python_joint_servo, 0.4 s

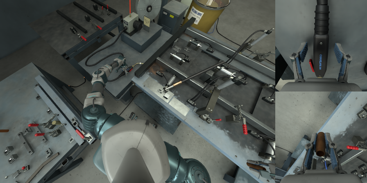R joints 79 120 -65 116 -78 96 -116, 215 -584 373, -1 0 -100, 91 41 -1, 19. L joints 62 42 -70 46 75 -70 -18, 574 454 21, 0 0 -100, 35 94 0, 70. Torso joints 280. Base. Camera 97 25 953, 33 18 -93, 47 -88 0
right.servo_j([1.386, 2.100, -1.143, 2.028, -1.366, 1.678, -2.026])
right.gripper.move(0.019)
left.servo_j([1.077, 0.727, -1.227, 0.800, 1.301, -1.217, -0.313])
left.gripper.move(0.070)
torso.move(0.280)
base.move(0.000, 0.000, 0.000)

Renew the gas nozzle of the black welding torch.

right.gripper.move(0.001)
left.servo_j([1.125, 0.824, -1.206, 0.985, 1.293, -1.326, -0.230])
